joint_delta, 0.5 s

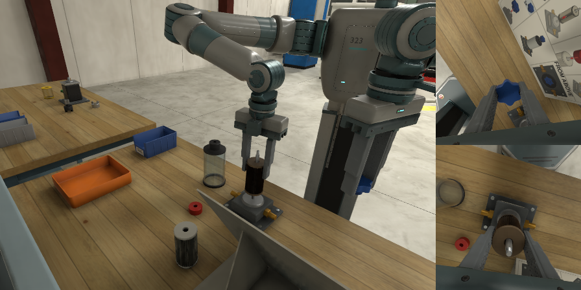R joints 100 48 -113 123 -93 74 -96, 503 -235 150, 0 0 -100, 17 98 0, 53. L joints 106 12 -106 87 -73 79 122, 627 -4 260, 0 0 -100, 79 -62 0, 40. Torso joints 710. Base. Camera 1091 -75 536, -80 -38 -46, -44 90 2

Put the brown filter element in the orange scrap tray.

R622509551498646583467490 L501500501500501501500490 T498 B500500500
